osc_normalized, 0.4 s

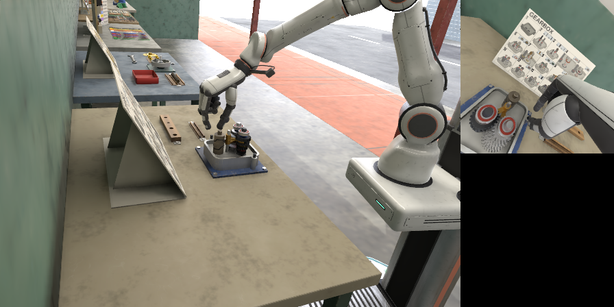R 622 -239 101, 6 2 -100, 97 23 7, 8, tips 21 46 176, 22 87 178, 9 62 101, -14 57 92, -30 56 81. Base. Camera 783 817 534, -19 -87 -45, -98 16 9

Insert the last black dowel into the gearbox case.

[-0.244, 0.104, 0.498, -0.018, 0.047, -0.003, 0.89, 0.000, 0.000, 0.000, 0.000, 0.000, 0.000, 0.001, -0.001, 0.022, 0.000, -0.001, 0.008, -0.002, -0.001, 0.015, 0.000, 0.000, 0.000]
